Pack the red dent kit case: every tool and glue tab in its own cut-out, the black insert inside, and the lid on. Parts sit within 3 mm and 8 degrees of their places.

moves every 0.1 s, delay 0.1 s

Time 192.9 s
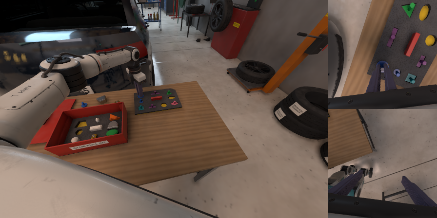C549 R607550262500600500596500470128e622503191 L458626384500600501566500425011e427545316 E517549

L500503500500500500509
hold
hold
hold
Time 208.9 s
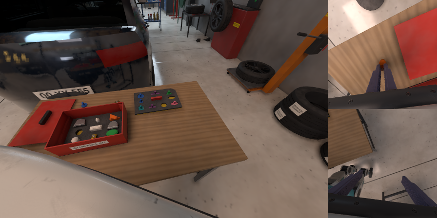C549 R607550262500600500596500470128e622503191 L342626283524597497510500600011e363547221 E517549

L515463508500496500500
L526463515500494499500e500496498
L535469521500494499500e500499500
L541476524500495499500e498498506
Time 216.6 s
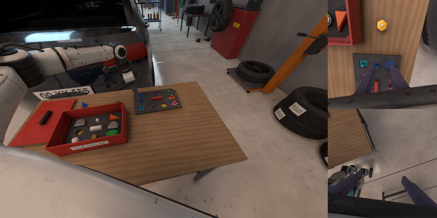C549 R607551262500600500596500470128e622503191 L453617375513599506461499592046e405537310 E517549

L446501494498501502500e474499484
L446501495499501502500e476500484
L447501494499501502500e478501484
L447501494499501502500e479500484
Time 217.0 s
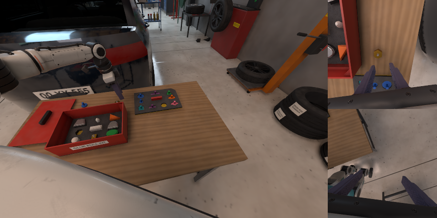C549 R607550262500600500596500470128e622503191 L429616372510599505463499593046e392536303 E517549

L447501494499501502500e483500486
L446502494499501502500e484500486
L446502494499502502500
L447502495499502503500
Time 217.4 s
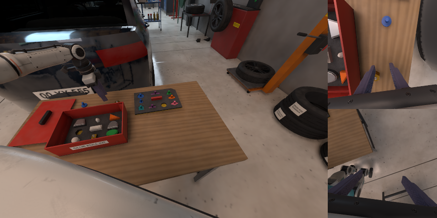C549 R607550262500600500596500470128e622503191 L406617369508600503465500594046e384536296 E517549

L447503494499501503500
L448504494499501503500
L450505495499502503500
L462505496499502503500
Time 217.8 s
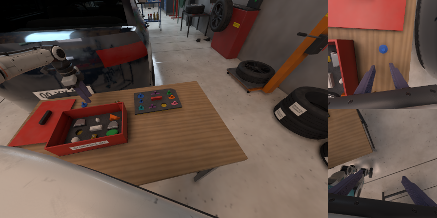C549 R607550262500600500596500470128e622503191 L383618367504600501467500594046e380538292 E517549

L474505497499502504500
L486504499
L493503500
L497501500500500501500
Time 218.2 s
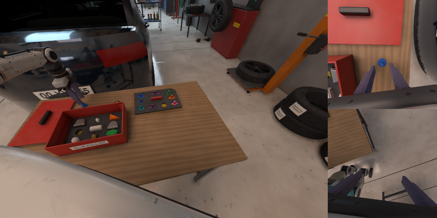C549 R607550262500600500596500470128e622503191 L372620366501600500469500595046e380539292 E517549

hold
hold
hold
hold
L499508499
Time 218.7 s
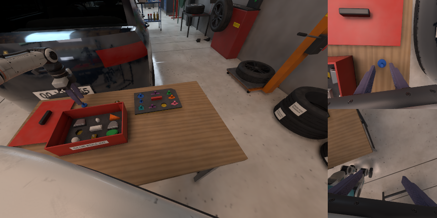C549 R607550262500600500596500470128e622503191 L372620366500600500470500595046e380539292 E517549

L499516499
L500518500
L500515500
L500508500
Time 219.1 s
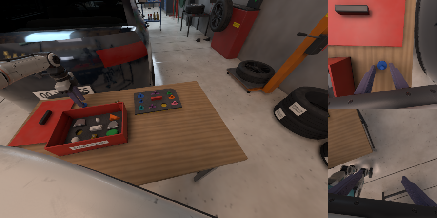C549 R607550262500600500596500470128e622503191 L372626366500600500470500595046e381541293 E517549

hold
hold
L500500500500499500460
L500500500500499500460
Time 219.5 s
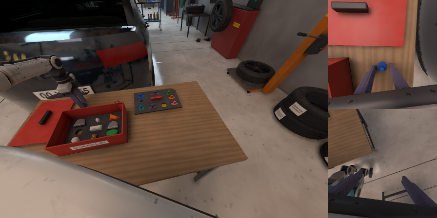C549 R607550262500600500596500470128e622503191 L372628366500600500469500595046e381542293 E517549

L500500500500500500460
hold
hold
L500500500500500500471
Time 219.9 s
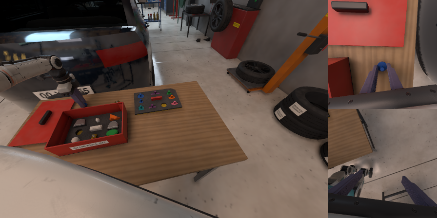C549 R607550262500600500596500470128e622503191 L372628366500600500469500595018e381542293 E517549

hold
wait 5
L511493500500501500500e498493499
L524487500500502500500e496489496
L538486499500502500500
